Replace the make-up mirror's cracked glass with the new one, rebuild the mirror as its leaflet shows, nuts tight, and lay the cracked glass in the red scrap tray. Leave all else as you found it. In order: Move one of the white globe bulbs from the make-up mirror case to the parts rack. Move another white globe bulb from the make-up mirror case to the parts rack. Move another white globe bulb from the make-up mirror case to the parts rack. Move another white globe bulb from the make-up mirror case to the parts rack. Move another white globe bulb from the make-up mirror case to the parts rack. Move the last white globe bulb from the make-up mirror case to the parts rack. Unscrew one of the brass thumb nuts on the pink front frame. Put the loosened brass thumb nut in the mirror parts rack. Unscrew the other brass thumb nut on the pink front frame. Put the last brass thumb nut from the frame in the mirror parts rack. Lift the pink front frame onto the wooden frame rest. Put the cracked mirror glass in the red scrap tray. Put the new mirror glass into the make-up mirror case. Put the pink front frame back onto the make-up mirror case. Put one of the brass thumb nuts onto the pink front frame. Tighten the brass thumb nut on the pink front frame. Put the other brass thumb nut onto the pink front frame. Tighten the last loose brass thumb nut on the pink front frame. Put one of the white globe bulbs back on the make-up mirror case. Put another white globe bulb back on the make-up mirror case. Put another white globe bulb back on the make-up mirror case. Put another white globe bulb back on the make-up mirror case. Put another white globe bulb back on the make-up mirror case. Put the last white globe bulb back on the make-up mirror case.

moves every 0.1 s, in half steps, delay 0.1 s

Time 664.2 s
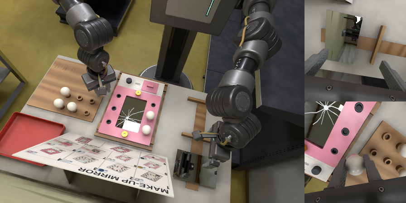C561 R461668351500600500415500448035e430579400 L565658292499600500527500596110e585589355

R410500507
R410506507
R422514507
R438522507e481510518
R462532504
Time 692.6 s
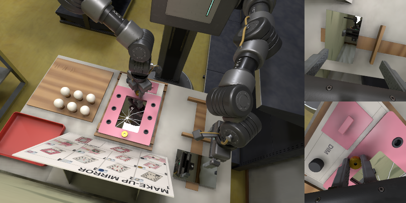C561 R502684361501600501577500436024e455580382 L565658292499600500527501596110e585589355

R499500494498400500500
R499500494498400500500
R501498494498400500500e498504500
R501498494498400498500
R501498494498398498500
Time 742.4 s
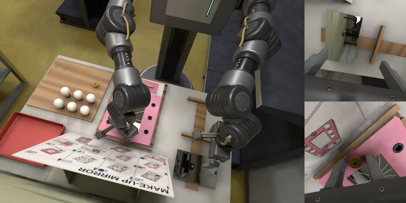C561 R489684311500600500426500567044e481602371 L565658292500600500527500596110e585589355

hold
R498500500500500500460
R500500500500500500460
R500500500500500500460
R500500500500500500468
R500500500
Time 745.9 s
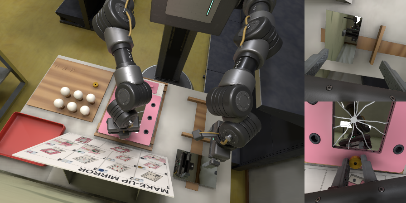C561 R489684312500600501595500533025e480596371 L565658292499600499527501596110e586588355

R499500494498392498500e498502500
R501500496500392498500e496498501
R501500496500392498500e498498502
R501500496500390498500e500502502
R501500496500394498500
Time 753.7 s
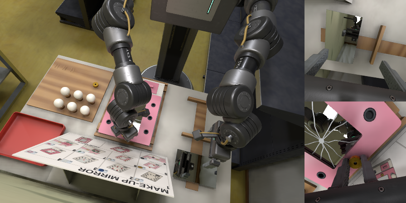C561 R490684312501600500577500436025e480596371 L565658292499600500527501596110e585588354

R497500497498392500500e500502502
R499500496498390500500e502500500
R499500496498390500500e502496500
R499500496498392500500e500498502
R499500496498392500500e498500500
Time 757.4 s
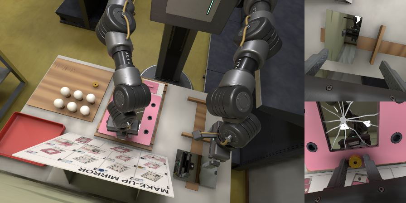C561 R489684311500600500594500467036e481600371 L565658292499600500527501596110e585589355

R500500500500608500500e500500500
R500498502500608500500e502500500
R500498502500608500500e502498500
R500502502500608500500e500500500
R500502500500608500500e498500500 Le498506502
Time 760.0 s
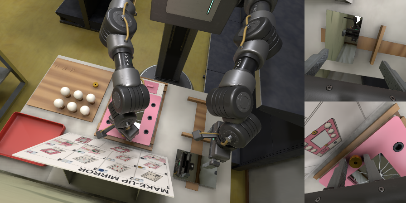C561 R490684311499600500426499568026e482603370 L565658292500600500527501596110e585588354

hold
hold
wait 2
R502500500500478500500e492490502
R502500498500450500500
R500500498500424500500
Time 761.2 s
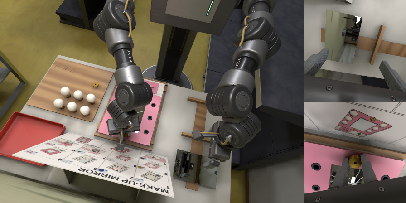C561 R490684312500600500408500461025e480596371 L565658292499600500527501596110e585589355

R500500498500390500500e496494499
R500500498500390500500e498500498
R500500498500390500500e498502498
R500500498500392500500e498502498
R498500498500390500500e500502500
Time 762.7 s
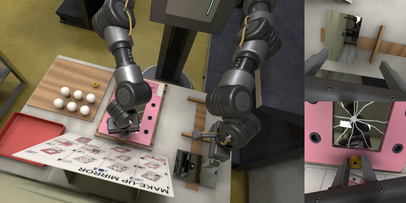C561 R489683312500600501595500532025e480595371 L565658292500600500527501596110e585588355

R500500498500392500500e498500500
R500500498500392500500e498502500
R500500498500392500500e496502501
R502500498500392498500e498498500
R502500498500394498500
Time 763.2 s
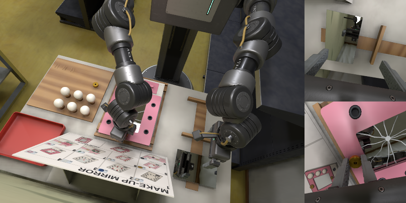C561 R489683311500600500522500597025e480595371 L565658292500600500527500596110e585589355

R502500498500412500500
R500500498500438500500
R500500500500468500500
hold
R500500500500498500500
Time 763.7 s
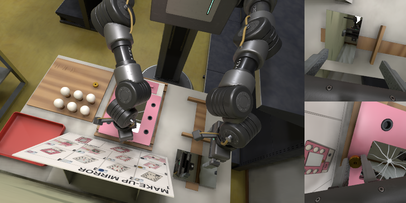C561 R489683311500600500474500596025e480592372 L565658292500600500527500596110e585589355

hold
R500500500500500500514
R502500500500500500511
hold
R500500500
hold
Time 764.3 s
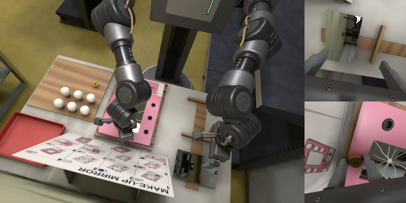C561 R490683311500600500473500596036e480592372 L565658292499600500527500596110e585589355

hold
R500500500500524500500
R500500500500550500500
R500500500500576500500
R500500500500596500500
R500500500500606500500
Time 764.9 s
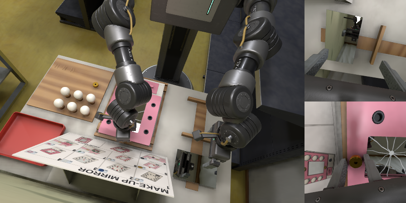C561 R490683311500600500517500599036e480596371 L565658292499600500527501596110e585589355

R500500500500608500500
R500500500500608500500
R500500502500610500500e502512500
R500500500500608500500e500500500
R500500500500608500500
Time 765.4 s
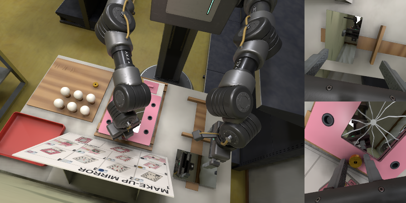C561 R489683311501600500593499537036e480599371 L565658292499600500527501596110e585588354

R500500502500608502500e502502500
R500498500500608500500e500494500
R500498500500608500500e500498500
R500500500500608500500e500502500
R500502502500608500500e500502500
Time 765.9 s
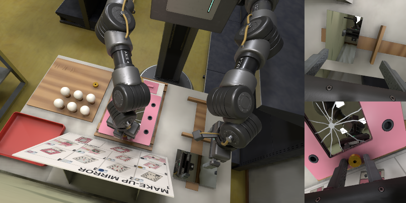C561 R489684311500600500580500440036e481600371 L565658292500600500527501596110e585589354

R500496498500608500500e498496500
R500502502500608500500e500500500
R500502502500608500500e500502500
R500496498500608500500e502496500
R500502502502608500500e502502500
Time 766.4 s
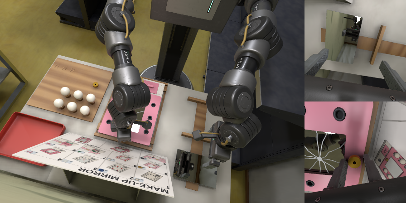C561 R489683311500600499491499400036e481600371 L565658292499600500527501596110e585588354

R500498500500608500500
R500496500500610500500e500500500
R500500502500610500500e502496500
R500500500500608500500e502496500
R500500500500608500500e500500500
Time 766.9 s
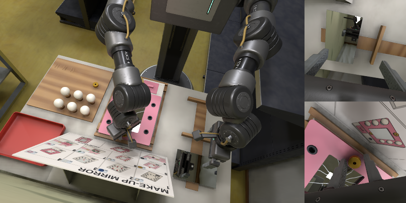C561 R489683311500600500410500456036e481600371 L565658292500600500527501596110e585588354

R500500500500608500500e500502500
R500498500500608500500e500500500
R500500502500606500500
R502498502500586500500
R500500500500560500500
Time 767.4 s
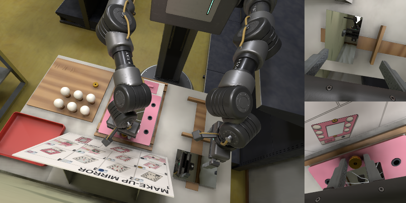C561 R490683311500600500414500551036e482602371 L565658292500600500527501596110e585589355

R500502500500532500500
hold
hold
R500498502500500500464
hold
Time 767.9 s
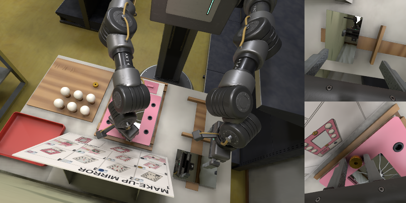C561 R490684311500600500427500568036e482602371 L565658292500600500527501596110e585589355

hold
hold
hold
hold
R500500498500476500500
R500500498500450500500
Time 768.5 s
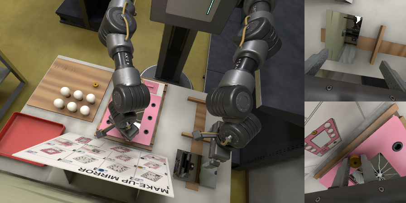C561 R490683311500600500425499567024e482602371 L565658292500600500527501596110e585589355

R500500498500422500500e488480503
R500500498500402500500 Le500496500
R500500498500392500500
R498500498500392500500
R498500498500392500500e494490501
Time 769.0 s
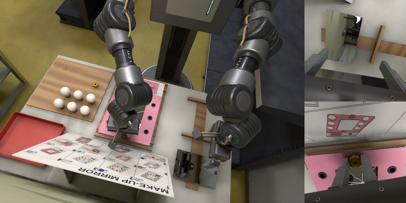C561 R490683312500600500400500490024e480596371 L565658292500600500527501596110e585589355

R498500498500392500500e496498501
R498502498500392500500e498502498
R498502498500392498500e500502498
R500502498500392500500e500500500
R500500498500392500500e500500500
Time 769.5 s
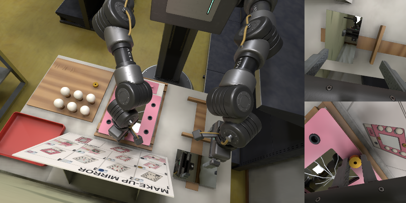C561 R490683312500600500456500410024e480595371 L565658292499600499527501596110e586588354

R497502497500390500500e500504500
R497502497500392500500e500502500
R497502497500392500500e502504500
R497502497500392500500e500502500
R497502497500392500500e500500498
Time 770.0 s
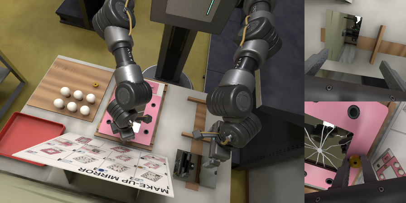C561 R490683312500600500554500416024e480596371 L565658292499600499527501596110e585589355

R497502497498392500500e500502498
R499502496498394500500
R499502496498392500500e500498500
R499502496500390500500e498504500
R499502496500392500500e498504500
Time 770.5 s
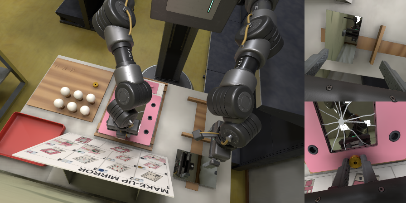C561 R489683312500600501600500502024e480595371 L565658292499600500527501596110e585588354

R499500496498392500500e498502500
R499500496500392498500e498500500
R499500496500390498500e500502500
R497500497498390500500e498504500
R499500496498392500500
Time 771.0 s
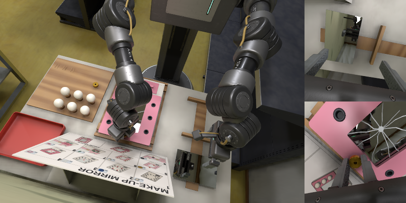C561 R490683311500600501550499587024e480596371 L565658292499600500527501596110e585588354

R499500496500396500500e498488502
R499500496500414500500
R500500498500438500500
R500500498500466500500
R500500498500490500500
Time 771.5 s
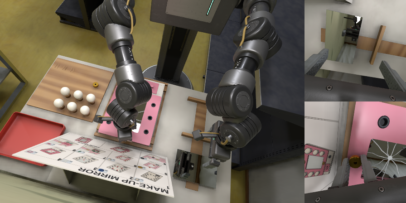C561 R490683311500600501475499597024e480592372 L565658292499600500527501596110e585589355

hold
hold
R500500498500500500515
R500500498500500500512
hold
R500502500500502500500
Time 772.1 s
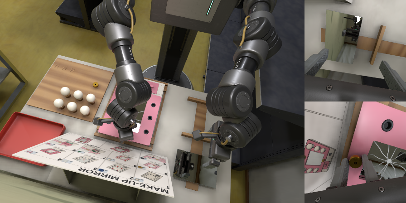C561 R489683311500600500473500596039e481592372 L565658292500600500527501596110e585589355

hold
hold
hold
hold
R500500500500522500500
R500500500500550500500
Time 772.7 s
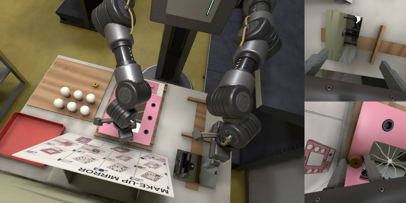C561 R489683311500600500475500597036e480593372 L565658292499600500527500596110e585589355

R500500500500578500500
R500500500500596500500
R500500500500606500500
R500500502500608500500
R500498502500608500500
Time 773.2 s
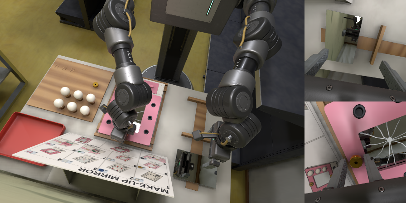C561 R489683311500600501554499584036e480598371 L565658292500600500527500596110e585589355

R500500502500608500500e500512500
R500500500500608500500e500504500
R500500500500608500500e500500500
R502498500500608500500e502498500
R502500500500610502500e502498500
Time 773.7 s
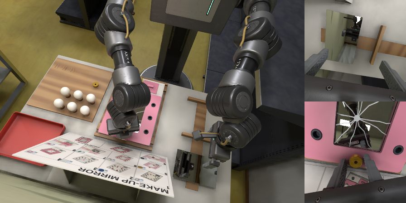C561 R489683311501600500600499498036e480600371 L565658292500600500527500596110e585588354

R500500500500610502500e500500500
R500498500500608500500e500502500
R500496500500608500500e500498500
R500502502500610500500e502500500
R500502500500610500500e502502500
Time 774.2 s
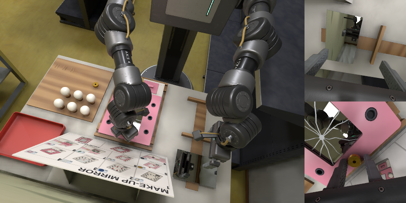C561 R489684311500600500550500414036e481600371 L565658292500600500527501596110e585589355

R500498500500608500500e500500500
R500504502500608500500e500504500
R498498500500610500500e500500500
R500500500500608500500e502500500
R502502502500606500500e500500500
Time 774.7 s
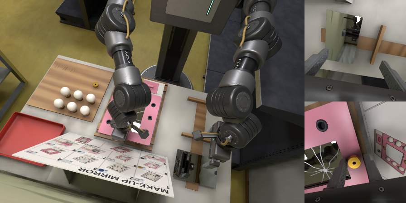C561 R489683311500600500452500412036e481600371 L565658292500600500527500596110e585589355

R500498500500608500500e500498500
R498498500500610500500e498498500
R500502502500608500500e500502500
R500500500500610500500e500500500
R500498500500608500500
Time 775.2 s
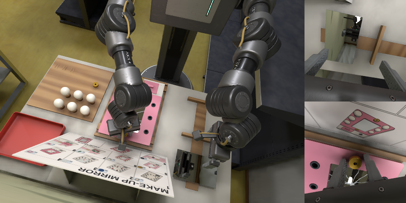C561 R489683311500600500400500495036e481600371 L565658292499600500527501596110e585589355

R500500500500604500500
R500498500500586500500
R500502502500562500500
R500500500500532500500e498498500
R500500502500510500500 Le500496500
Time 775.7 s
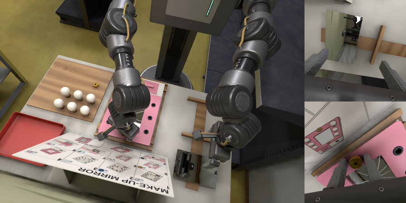C561 R490684311500600500426500567036e482603371 L565658292499600500527500596110e585590355

Re498498500
hold
hold
R500498498500500500464
hold
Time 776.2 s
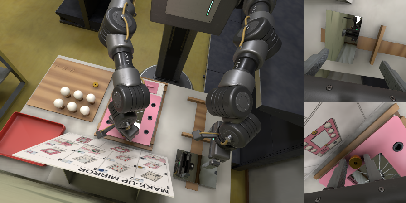C561 R490684311500600500427500568036e482603370 L565658292499600500527500596110e585589355

hold
hold
hold
hold
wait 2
R500500500500476500500
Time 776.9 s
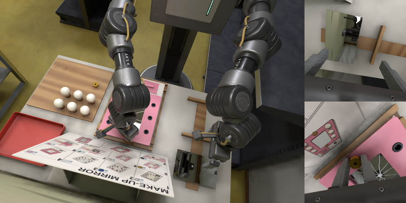C561 R489683311499600500427499568024e482603371 L565658292500600500527501596110e585589355

R500500500500450500500
R500500500500424500500
R500500500500402500500
R500500500500394500500
R500500500500392500500e493472504
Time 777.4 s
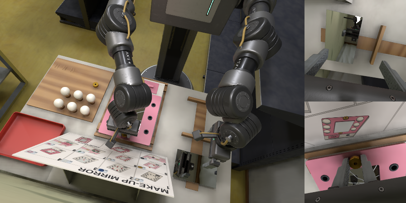C561 R490683311500600500400500501024e481600371 L565658292499600500527501596110e585589355

R500500500500392500500
R498500500500394500500e496486501
R498498500500392500500e498496500
R498498498500390500500e500500500
R498498498500392500500e502502500
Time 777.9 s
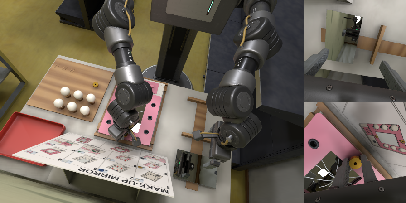C561 R490683311500600500447500415024e480596371 L565658292499600500527500596110e585589355

R498498498500392500500
R498498498500392500500e502496500
R497496497500392500500e502502500
R497496497500390500500e500502500
R498498498498392500500e498500500
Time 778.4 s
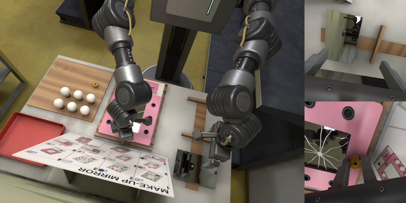C561 R490683312501600501545500411024e480596371 L565658292499600500527500596110e585589355

R497496497498392500500e498498500
R497498497498392500500e498500500
R498500498498392500500
R497498497498394500500e500496500
R497498497498392500500e502504500
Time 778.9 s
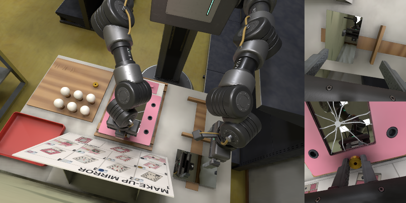C561 R489683312500600501600500492024e479595371 L565658292500600500527500596110e585589355

R497498497498392500500e502504500
R499500496498392500500e502502500 Le498504502
R499498496500392500500e502500502
R500500498500392500500e502504502
R502496498500392500500
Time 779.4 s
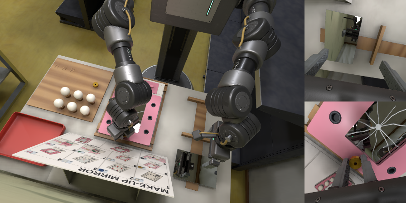C561 R489683312500600501558499581024e480596371 L565658292499600500527501596110e585590355

R502496498498392500500e500492500
R502496498498394500500
R502500498500414498500
R502500500500438500500
R502500500500468500500
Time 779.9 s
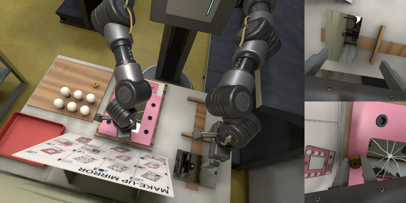C561 R490682311500600500478500597024e480592372 L565658292500600500527501596110e585589355

hold
hold
R500478500500502500500
R498456502500508500500
R491444508500520500500
